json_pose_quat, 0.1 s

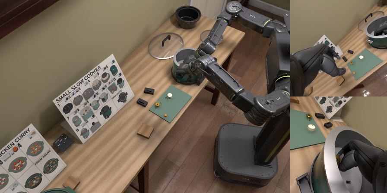R 544 -79 67, -1 16 -99, 100 8 0, 12, tips 12 22 104, 13 56 105, 6 38 53, -8 35 48, -18 34 44. L 563 199 320, -1 -1 -100, -87 49 0, 20, tips 13 -17 104, 13 -62 105, 6 -37 62, -9 -34 55, -19 -34 49. Base. Camera 568 1144 1399, 12 -59 -80, -98 -19 0
{"right": {"position": [0.544, -0.079, 0.067], "rotation": [0.056, -0.676, -0.733, -0.054], "gripper": 0.012, "thumb": [0.012, 0.022, 0.104], "index": [0.013, 0.056, 0.105], "middle": [0.006, 0.038, 0.053], "ring": [-0.008, 0.035, 0.048], "little": [-0.018, 0.034, 0.044]}, "left": {"position": [0.563, 0.199, 0.320], "rotation": [0.004, 0.503, -0.864, 0.001], "gripper": 0.020, "thumb": [0.013, -0.017, 0.104], "index": [0.013, -0.062, 0.105], "middle": [0.006, -0.037, 0.062], "ring": [-0.009, -0.034, 0.055], "little": [-0.019, -0.034, 0.049]}, "base": [0.000, 0.000, 0.000]}

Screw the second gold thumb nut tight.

{"right": {"gripper": 0.018, "thumb": [0.010, 0.017, 0.104], "index": [0.014, 0.061, 0.105], "middle": [0.006, 0.038, 0.055], "ring": [-0.008, 0.035, 0.050], "little": [-0.018, 0.033, 0.046]}, "left": {"thumb": [0.014, -0.016, 0.104], "index": [0.014, -0.061, 0.105], "little": [-0.018, -0.034, 0.049]}}
